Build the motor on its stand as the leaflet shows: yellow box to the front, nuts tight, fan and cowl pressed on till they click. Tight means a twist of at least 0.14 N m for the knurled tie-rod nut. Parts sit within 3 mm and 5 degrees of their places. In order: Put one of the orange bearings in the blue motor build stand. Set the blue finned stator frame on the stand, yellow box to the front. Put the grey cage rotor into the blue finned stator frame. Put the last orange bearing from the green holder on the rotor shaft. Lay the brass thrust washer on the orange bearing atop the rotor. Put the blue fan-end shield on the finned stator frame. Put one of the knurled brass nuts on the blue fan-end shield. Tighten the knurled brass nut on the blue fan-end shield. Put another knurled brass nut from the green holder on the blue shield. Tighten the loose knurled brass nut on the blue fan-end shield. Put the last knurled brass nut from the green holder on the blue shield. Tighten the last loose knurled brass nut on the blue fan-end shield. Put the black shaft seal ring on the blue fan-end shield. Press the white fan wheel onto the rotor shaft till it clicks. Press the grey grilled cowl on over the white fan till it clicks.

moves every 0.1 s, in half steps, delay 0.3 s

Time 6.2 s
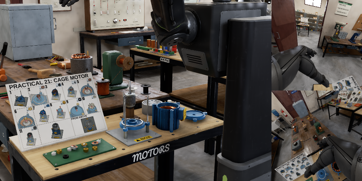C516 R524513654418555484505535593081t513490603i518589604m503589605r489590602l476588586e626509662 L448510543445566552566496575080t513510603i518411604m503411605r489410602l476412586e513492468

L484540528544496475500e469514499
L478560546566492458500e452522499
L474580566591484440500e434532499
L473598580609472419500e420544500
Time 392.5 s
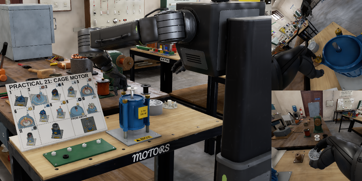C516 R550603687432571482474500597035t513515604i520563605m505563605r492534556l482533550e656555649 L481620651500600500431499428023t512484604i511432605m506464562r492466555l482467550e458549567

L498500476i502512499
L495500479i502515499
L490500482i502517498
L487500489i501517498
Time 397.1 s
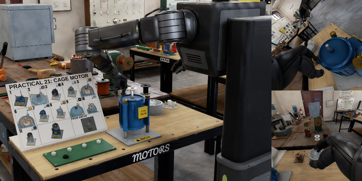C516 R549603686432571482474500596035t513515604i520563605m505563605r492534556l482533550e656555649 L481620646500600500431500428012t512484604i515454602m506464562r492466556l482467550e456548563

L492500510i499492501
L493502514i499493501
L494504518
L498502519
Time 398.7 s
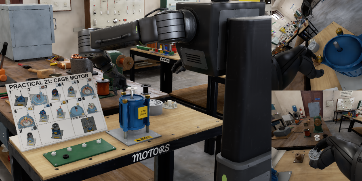C516 R550603687432571482474500597035t513515604i520563605m505563605r492534556l482533550e656555649 L480620651500600500431500428021t512484604i512435605m506464562r492466556l482467550e458550567

hold
hold
hold
hold
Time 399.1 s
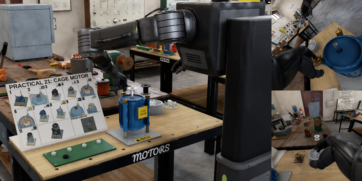C516 R550603687432571482474500597035t513515604i520563605m505563605r492534556l482533550e656555649 L480620651500600500431500428022t512484604i512435605m506464562r492466556l482467550e458550567

hold
hold
hold
hold
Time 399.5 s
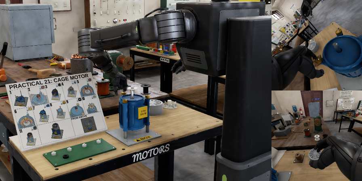C516 R550603687432571482474500597035t513515604i520563605m505563605r492534556l482533550e656555649 L481620651500600500431500428022t512484604i512435605m506464562r492466556l482467550e458550567

hold
hold
hold
hold
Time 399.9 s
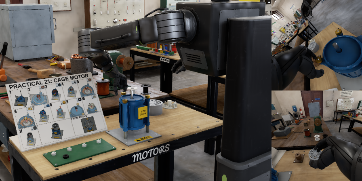C516 R550603687432571482474500597035t513515604i520563605m505563605r492534556l482533550e656555649 L481620651500600500431500428022t512484604i512435605m506464562r492466556l482467550e458550567

hold
hold
hold
hold
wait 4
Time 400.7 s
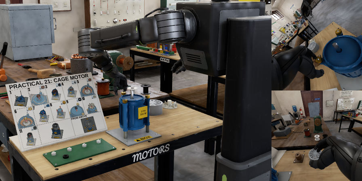C516 R550603687432571482474500597035t513515604i520563605m505563605r492534556l482533550e656555649 L481620651500600500431499428022t512484604i512435605m506464562r492466556l482467550e458550567

hold
hold
Li501503500
hold
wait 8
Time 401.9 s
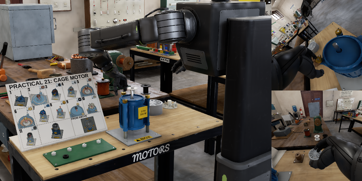C516 R550603687432571482474500597035t513515604i520563605m505563605r492534556l482533550e656555649 L481620651500600500431499428022t512484604i512435605m506464562r492466556l482467550e458550567

hold
hold
hold
hold
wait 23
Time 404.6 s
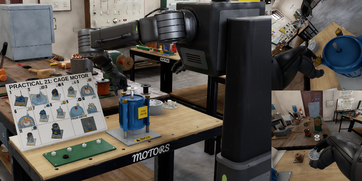C516 R550603687432571482474500597035t513515604i520563605m505563605r492534556l482533550e656555649 L481620651500600500431499428022t512484604i512435605m506464562r492466556l482467550e458550567

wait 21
L501500494
L500500492
hold
L500500492
hold
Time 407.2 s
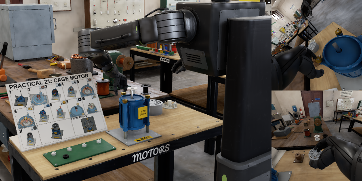C516 R550603687432571482474500597035t513515604i520563605m505563605r492534556l482533550e656555649 L481620651500600500431499428022t512484604i512434605m506464562r492466556l482467550e458550567

Li501505500
hold
hold
hold
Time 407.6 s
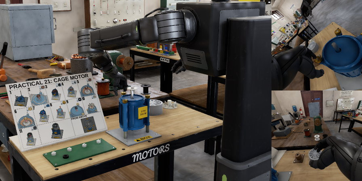C516 R550603687432571482474500597035t513515604i520563605m505563605r492534556l482533550e656555649 L480620651500600500431499428023t512484604i512433606m506464562r492466556l482467550e458550566

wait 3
L500500492
hold
L502500489
hold
hold
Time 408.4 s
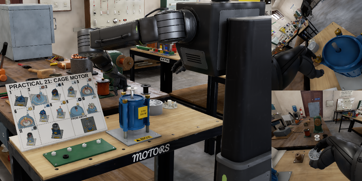C516 R550603687432571482474500597035t513515604i520563605m505563605r492534556l482533550e656555649 L480620651500600500431500428023t512484604i512433606m506464562r492466556l482467550e458550566

hold
hold
hold
hold
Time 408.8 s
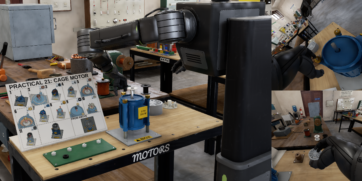C516 R550603687432571482474500597035t513515604i520563605m505563605r492534556l482533550e656555649 L481621650500600500431500428024t512484604i511431606m506464562r492466556l482467550e457550566

hold
L499498494
hold
hold
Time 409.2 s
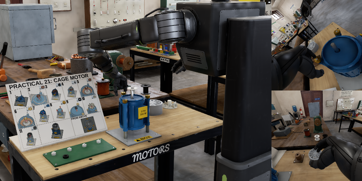C516 R550603687432571482474500597035t513515604i520563605m505563605r492534556l482533550e656555649 L481621650500600500431499428024t512484604i511431606m506464562r492466556l482467550e458550566

hold
hold
hold
hold
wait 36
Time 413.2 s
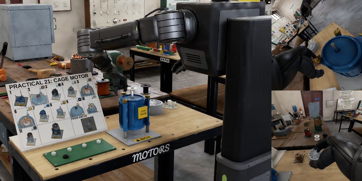C516 R550603687432571482474500597035t513515604i520563605m505563605r492534556l482533550e656555649 L481620650500600500431500428024t512484604i511431606m506464562r492466556l482467550e457550566

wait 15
L506500501t500499500i501501499
L514500507t501494499i502506499m500500499r500500499
L522502513t501488498i502512498m500500497r500500497l501500498
L524500515t501486497i502515498e513498522
L519500510t501488498i502513498m500500497r500500497l501499498e510498518
Lt500494499i501510499m500500497r500500498l501499498
Lt499511503i499496502m499500503r500500503l500501502
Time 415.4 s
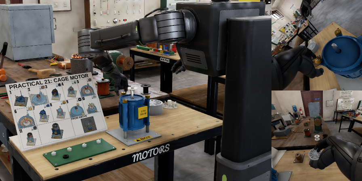C516 R550603687432571482474500597035t513515604i520563605m505563605r492534556l482533550e656555649 L482621652500600500431499428012t513476603i512438604m506464560r492466554l482467549e459550568

L507502494t501512503l500501503
hold
Lt501503500i500498500
hold
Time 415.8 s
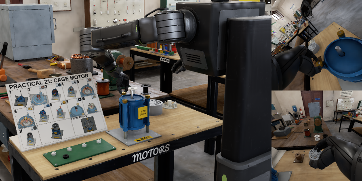C516 R550603687432571482474500597035t513515604i520563605m505563605r492534556l482533550e656555649 L484621653500600499431499428011t511477604i513443605m505464560r492466554l482467548e459549569

hold
hold
hold
Lt500494500i500505500
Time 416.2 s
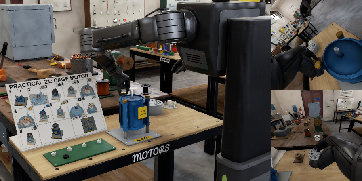C516 R550603687432571482474500597035t513515604i520563605m505563605r492534556l482533550e656555649 L484621653500600500431499428018t513482605i513440605m505464562r492466555l482467550e459549569

hold
Lt500495500i500505500
Lt500496500i500506500
Lt500496500i500506500
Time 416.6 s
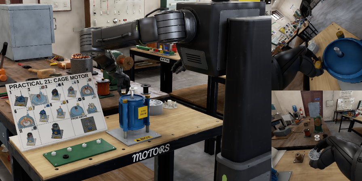C516 R550603687432571482474500597035t513515604i520563605m505563605r492534556l482533550e656555649 L484621653500600500431499428012t513478604i513443606m505464562r492466555l482467550e459549569

Lt500495500i500507500
Lt500494500i501508500
Lt500493499i501509499
Lt499492499i501509499
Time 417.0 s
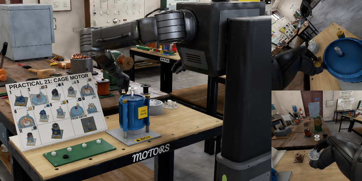C516 R550603687432571482474500597035t513515604i520563605m505563605r492534556l482533550e656555649 L484620653500600500431500428007t513475605i513447606m505463562r492466556l482467550e459549569

Lt499492499i501505498
Lt499493498i502510497
Lt500487496i503517495m500500498r500500498l501500498
Lt501482493i504522492m500500497
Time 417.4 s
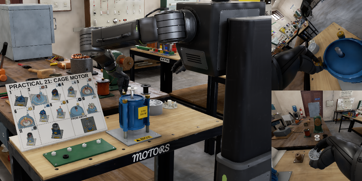C516 R550603687432571482474500597035t513515604i520563605m505563605r492534556l482533550e656555649 L484620653500600500431500428004t514473606i513449607m505463562r492466556l482467550e459549569

Lt501481493i503522491r500500497l501500498
Lm500500497l501500498
Lt501482494i504521492r500500498
Lm500500497r500500498l500500498
Lr500500498l500500498
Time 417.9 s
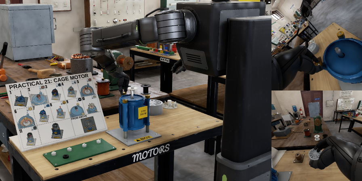C516 R550603687432571482474500597035t513515604i520563605m505563605r492534556l482533550e656555649 L484621653500600500431500428003t514472605i514451607m505463559r492466552l482467547e459549569

Lm500500498r500500498
Lm500500498r500500498l500499498
Lm500500498r500500498
Lm500500498r499499498
Lm500500498l500499499
Lm500500498
Lt501486495i503515495m500500501r500500501l500500501
Lt500499499i500501499m500500502
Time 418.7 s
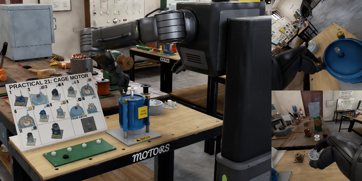C516 R550603687432571482474500597035t513515604i520563605m505563605r492534556l482533550e656555649 L484621653500600500431500428003t514472605i513451607m506462553r491465548l481466543e459549569

Lt500505500i500495500m500500503r500501502l501501502
Li499496500m500500502r500501502l501501502
Lm500501502
Lt501500500r500500502
Lm499500501l500500501
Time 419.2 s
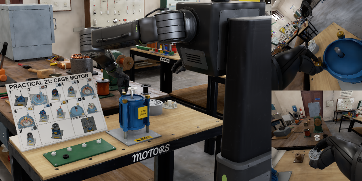C516 R550603687432571482474500597035t513515604i520563605m505563605r492534556l482533550e656555649 L484621653500600500431499428010t514477605i513446607m506462557r492466550l481467545e459549569

Lt501496499i500505499m499500501
Lt500488498i501513498r500500501
Lt500481496i503520495m500500501l501500501
Lt496482495i503520494
hold
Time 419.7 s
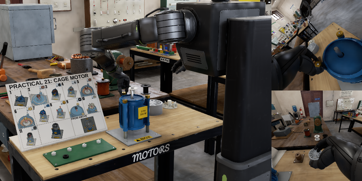C516 R550603687432571482474500597035t513515604i520563605m505563605r492534556l482533550e656555649 L484621653500600500431499428008t515476605i513447607m505462559r492466552l481467547e459549569

Lt498484495
Li503519494r500500501
Lt500483494
Lt501482494i504519493
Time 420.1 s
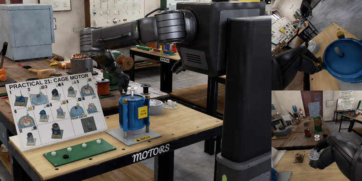C516 R550603687432571482474500597035t513515604i520563605m505563605r492534556l482533550e656555649 L484621653500600499431500428003t511472605i513450607m505462560r492467553l482467548e459549569

hold
Li500519493
Lt504482495i493513495
Lt509485496m500500501
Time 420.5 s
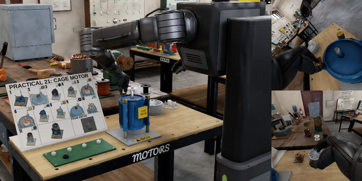C516 R550603687432571482474500597035t513515604i520563605m505563605r492534556l482533550e656555649 L484620653500600500431500428002t509471605i521452607m505462560r492467554l482467548e459549569

Lt507494499i499496501l500500501
Lt503506501i502483505
Lt500511502i503479506
Lt501510501i502479505
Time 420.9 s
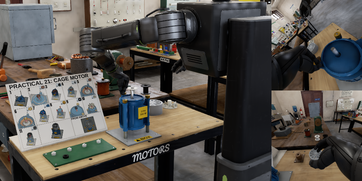C516 R549602686432571482474499596035t513515604i520563605m505563605r492534556l482533550e656555649 L484621651500600499431499428000t507464603i516469601m505462560r492467554l482467548e459550569

Lt504504501i500479505
Lt505502500i497479505
Lt505501500i495487503
Lt499500500i500503499
